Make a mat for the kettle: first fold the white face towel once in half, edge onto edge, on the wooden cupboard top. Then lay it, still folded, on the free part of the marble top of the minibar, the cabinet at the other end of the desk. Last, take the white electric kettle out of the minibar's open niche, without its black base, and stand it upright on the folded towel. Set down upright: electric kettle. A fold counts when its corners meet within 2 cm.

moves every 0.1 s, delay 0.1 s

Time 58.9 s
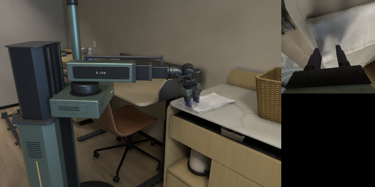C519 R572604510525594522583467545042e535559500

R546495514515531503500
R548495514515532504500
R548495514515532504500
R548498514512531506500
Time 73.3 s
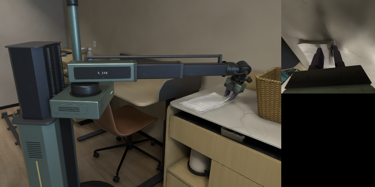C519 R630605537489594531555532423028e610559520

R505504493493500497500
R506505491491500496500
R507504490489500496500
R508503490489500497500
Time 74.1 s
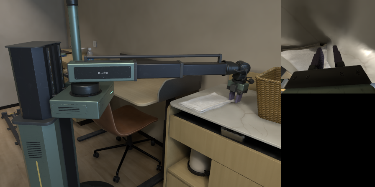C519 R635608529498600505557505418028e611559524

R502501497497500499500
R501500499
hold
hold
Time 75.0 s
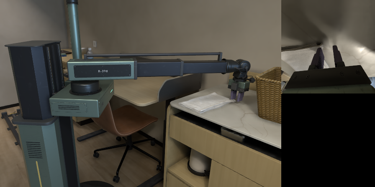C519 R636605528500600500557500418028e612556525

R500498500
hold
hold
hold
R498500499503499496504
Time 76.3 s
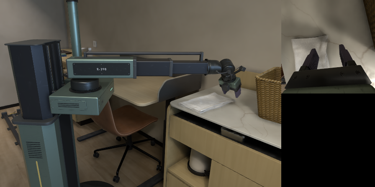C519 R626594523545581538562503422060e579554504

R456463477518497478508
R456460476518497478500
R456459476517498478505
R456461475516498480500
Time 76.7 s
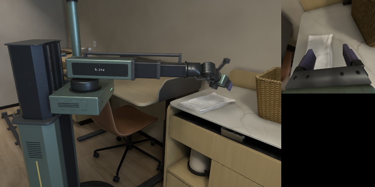C519 R606578513565549558566501425078e550554488

R456463473516498483503
R456463472516499484500
R456463472515500484504
R456463472515499484500
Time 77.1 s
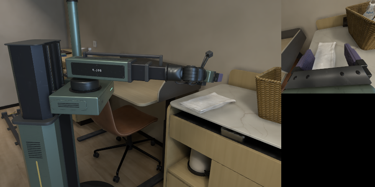C519 R587562501572516567568501427086e528554475

R457464472515499484500
R460467474513499485500
R465472478511499487503
R475479484509500490500
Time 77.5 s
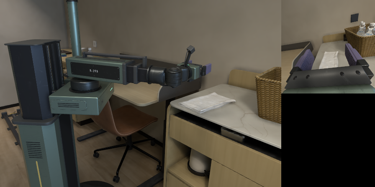C519 R568547489572486568568500427090e510554467

R484486490506500494500
R493493495503499497500
R498497499
hold
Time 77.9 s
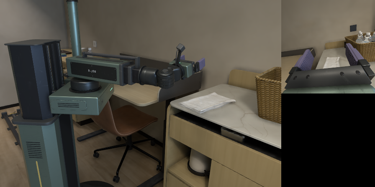C519 R560541484570473566569500427093e504554464

hold
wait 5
R500501500
R500503500
R500506500e500507500
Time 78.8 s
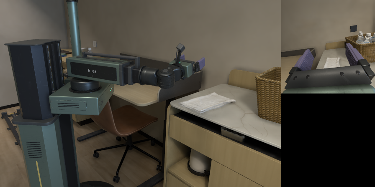C519 R560541484570473566569500428093e504554464

R500510500e500510500
R500513500e500513500
R500516500e500516500
R500519500e500519500
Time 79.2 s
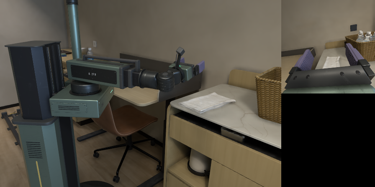C519 R560545484570473566569500428093e504559464

R500522500e500520500
R500524500e499521500
R500527500e499522500
R500527500e499521500
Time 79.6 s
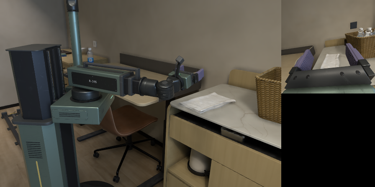C519 R560556484570473566569500428093e504570464

R500525500e499521500
R500525500e500521500
R500524500e500521500
R500525500e500521500
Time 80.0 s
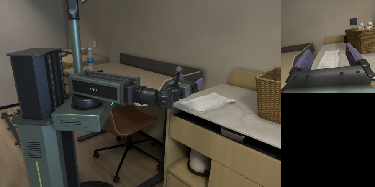C519 R560565484570474567569500428093e504578464

R500525500e500521500
R500525500e500521500
R500525500e500521500
R500525500e500521500
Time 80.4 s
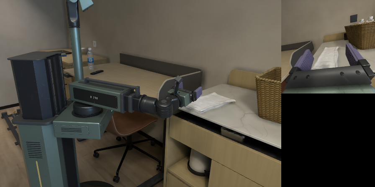C519 R560577484570474567569500428093e504590464

R500525500e500521500
R500525500e500521500
R500524500e500521500
R500524500e500521500
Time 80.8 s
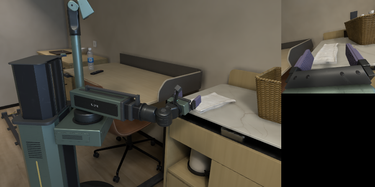C519 R560585484570475567569500428093e504598464

R500525500e500521500
R500525500e500521500
R500525500e500521500
R500524500e500521500
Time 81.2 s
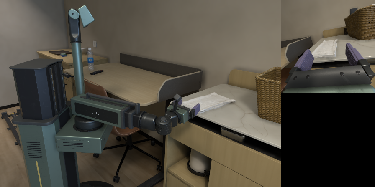C519 R560595484570474567569500428093e504608464

R500524500e500521500
R500524500e500521500
R500526500e500521500
R500525500e500521500
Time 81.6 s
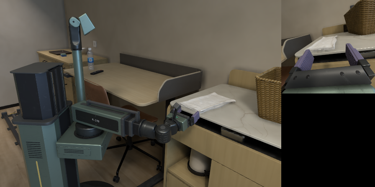C519 R560605484570474567569500428093e504618464

R500524500e500521500
R500525500e500521500
R500525500e500521500
R500525500e500521500
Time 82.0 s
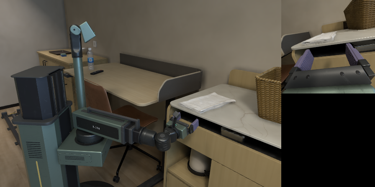C519 R560615484570474567569500428093e504628464

R500524500e500521500
R500524500e500521500
R500524500e500521500
R500525500e500521500
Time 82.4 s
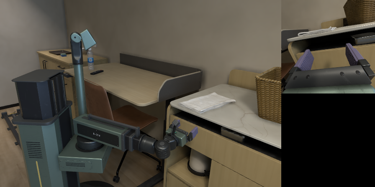C519 R560625484570474567569500428093e504638464

R500525500e500521500
R500523500e500521500
R500519500e500521501
R500516500e501519501
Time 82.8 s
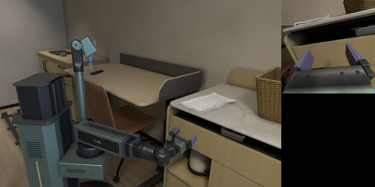C519 R560635484570474567569500428093e504648464

R500512500e500513501
R500508500e500508500
R500504500e500505500
hold
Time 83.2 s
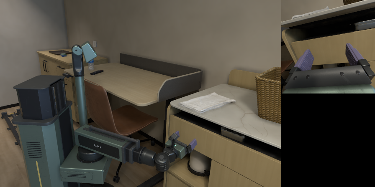C519 R560641484570473566569500428093e504654464

R500500500
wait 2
R500501500
R500504500e500504500
R500508500e500509500
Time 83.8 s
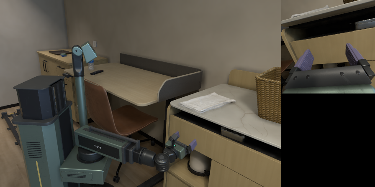C519 R560641484570473566569500428093e504654464

R500513500e500514500
R500518500e500518500
R500523500e500521500
R500527500e500522500
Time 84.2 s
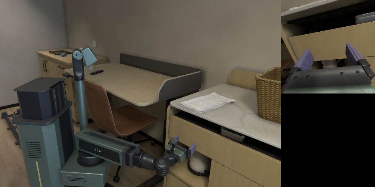C519 R560648484570473566569500428093e504660464

R500527500e499522500
R500526500e500521500
R500524500e500521500
R500525500e500521500
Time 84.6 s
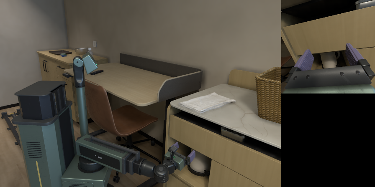C519 R560659484570474567569500428093e504670464

R500525500e500521500
R500524500e500521500
R500524500e500521500
R500524500e500521500
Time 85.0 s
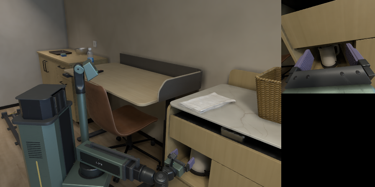C519 R560669484570474567569500428093e504680464

R500525500e500521500
R500525500e500521500
R500525500e500521500
R500525500e500521500
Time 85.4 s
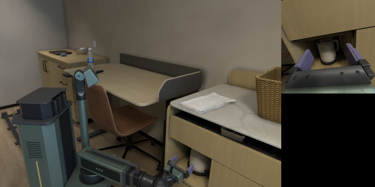C519 R560680484570474567569500428093e504693463

R500524500e500521500
R500525500e500521500
R500524500e500521500
R500523500e500521500
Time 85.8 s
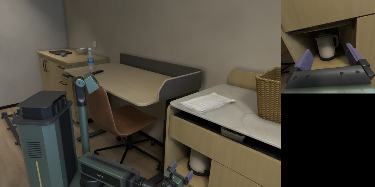C519 R560690484570474567569500428093e504703463

R500520500e501521501
R500515500e501518501
R500508500e500510501
Re500503500
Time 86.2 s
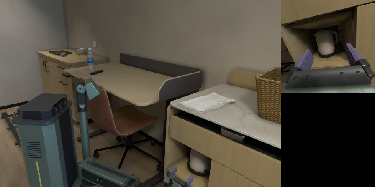C519 R560696484570473566569500428093e504709464

R500500500
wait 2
R506501505500498500500
R513502510499495500500
R521503517499490501500
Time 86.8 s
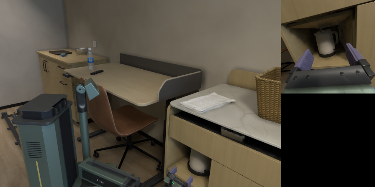C519 R562697485568473568571500429093e508710464

R528504523498487501500
R532505526498485501500
R533506527498484502500
R533506527497485502500
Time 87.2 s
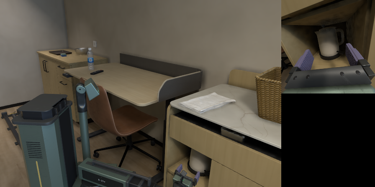C519 R572698494556476579582500442093e522710465

R532505528497486502500
R528504531498488501500
R523503534498492501500
R517503534498495501500
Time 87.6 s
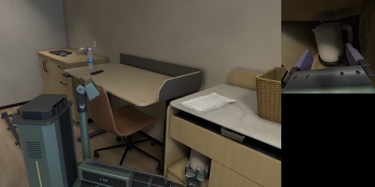C519 R586700507538480590592500461093e544710470

R513502531498497500500
R509501524
R505501515
R499500510500504501500
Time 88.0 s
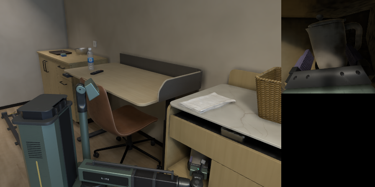C519 R593701521533482593594499466093e552710481

R495500509500508501500
R492500509500511500500
R491500508500513500500
R491500507500514500500
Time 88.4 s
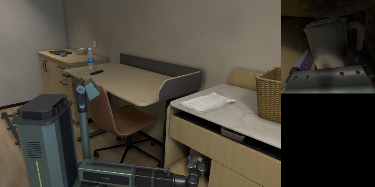C519 R591701525543482588590500456094e545710486

R491500509500514500500
R491500510500514501500
R491500509500513501500
R491500510500513501500
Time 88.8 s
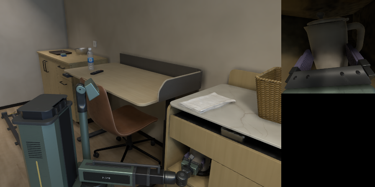C519 R588701528565482574575499434094e530710495

R492500509500514501500
R493500510500514501500
R494500509500513501500
R494500507500511500500
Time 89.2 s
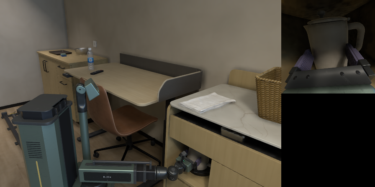C519 R585701532579482558559500419093e520710505

R495500504500508500497
R494500494500504501500
R493500483500501501488
R501500475500497500500
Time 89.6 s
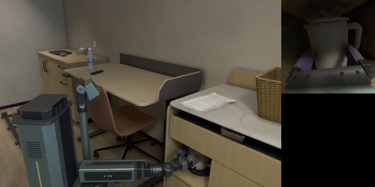C519 R582701531585482550551500414093e515710505

R511500470500495500477
R519500468500493500500
R523500469500492500485
R525500470500492500500
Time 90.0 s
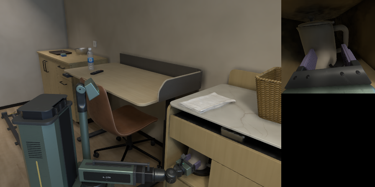C519 R586701519581482556557500418070e522710495

R524500472500493500485
R519500480
R513500488501499500500
R507500495
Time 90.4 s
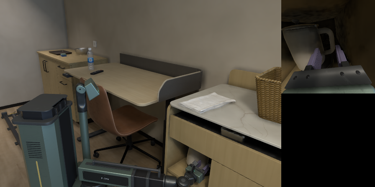C519 R597701507575483563564500423041e536710481

R502500499
R500500500500500499500
hold
hold
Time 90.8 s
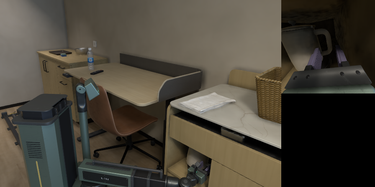C519 R598701506575482564565500424041e537710481

R503501503500502500500
R506501506500504500500
R510500510500507500500
R514500513500509500500
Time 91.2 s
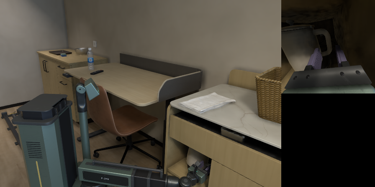C519 R599701508577483561562500422041e537710483

R517501515500508500500
R519500514500505500500
R520500513
R519500512
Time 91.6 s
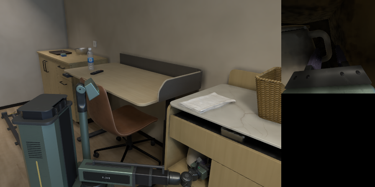C519 R607701514583483553554500416041e541710491

R516500510
R513500508
R509500506
R505500504
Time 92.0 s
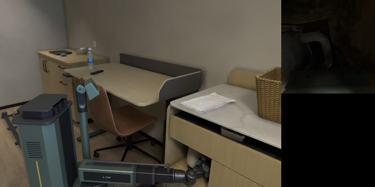C519 R614701518583483553553500415041e548710495

hold
R501500500
hold
hold
hold
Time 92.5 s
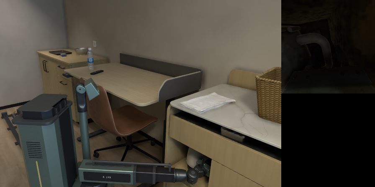C519 R615701519583483553553500415041e550710496

hold
R500500500500500500460
R500500500500500500460
R500500500500500500460
hold
R500500500500500500465
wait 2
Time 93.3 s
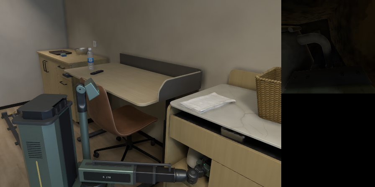C519 R615701519583483553553501416019e550710496

hold
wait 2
R500499500
R500494500e500495500
R500490500e500490500
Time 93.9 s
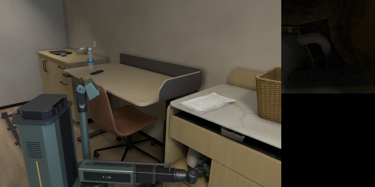C519 R615701520583483553553500415018e550709496

R500490499e500491500
R500496500e500497501
R500498500
hold
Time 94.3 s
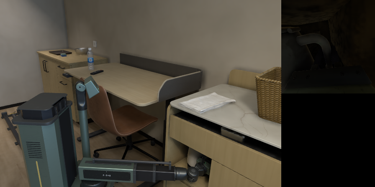C519 R615698519583483553553498415018e550707495

hold
hold
R497500497
R492500493503500502500
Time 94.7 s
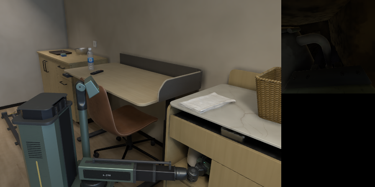C519 R615698519583483553553498415018e550706495

R486500488
R481500483
R474500477502501501500
R469500472
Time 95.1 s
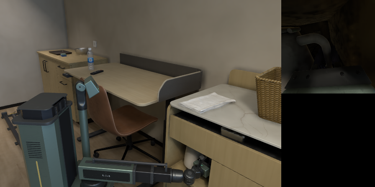C519 R608698513583483553554499416018e544706491

R467500470
R467500470
R466500469
R466500469
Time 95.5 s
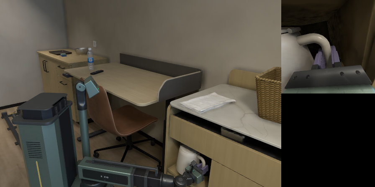C519 R591698498583483553554499416018e526706478

R467500469
R467499469
R467500469
R467500470
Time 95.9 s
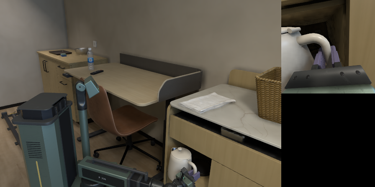C519 R577698485583483553553499416018e516706471

R471500474501501500500
R477500478
R484500484502501501500
R490500490
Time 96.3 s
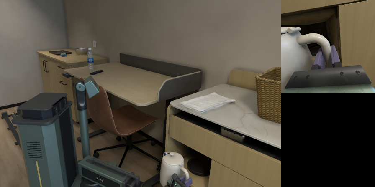C519 R565698474583483553553498415018e504706462

hold
hold
R500500500
hold
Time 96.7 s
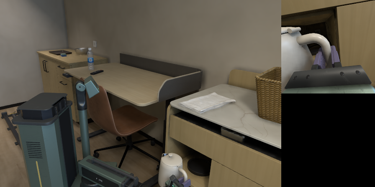C519 R564698473584483552553499415018e502706461

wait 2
R500499500
R500497500
R500494500
R500490500e500491501
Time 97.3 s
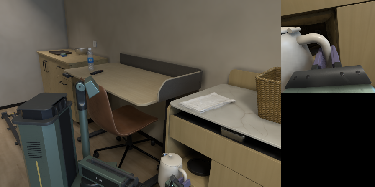C519 R563698473584483552553499415018e501706461

R500487500e500488501
R500484500e500485501
R500480500e500482501
R500477500e500479501
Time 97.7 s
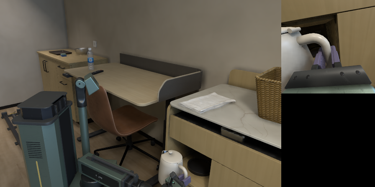C519 R563692473584483552553499415018e501701461

R500475500e500478501
R500473500e500478501
R500472500502500502500e501479501
R500473500e500479501
